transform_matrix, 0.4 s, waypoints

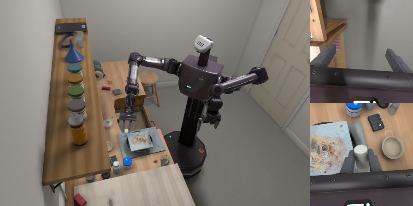R 661 -270 134, 57 22 -79, 57 -80 18, 28. L 460 213 256, 0 0 -100, -67 74 0, 110. Camera 1480 306 1277, -68 -32 -66, -47 88 7
right matrix: 0.597 0.568 0.567 0.661 0.555 -0.803 0.220 -0.270 0.579 0.183 -0.794 0.134; gripper: 0.028
left matrix: -0.743 -0.670 0.000 0.460 -0.670 0.743 -0.002 0.213 0.001 -0.002 -1.000 0.256; gripper: 0.110

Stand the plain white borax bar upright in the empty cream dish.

right matrix: 0.449 0.373 0.812 0.730 0.275 -0.922 0.272 -0.330 0.850 0.101 -0.516 0.122; gripper: 0.022
left matrix: -0.743 -0.670 0.000 0.460 -0.670 0.743 -0.001 0.213 0.000 -0.001 -1.000 0.257
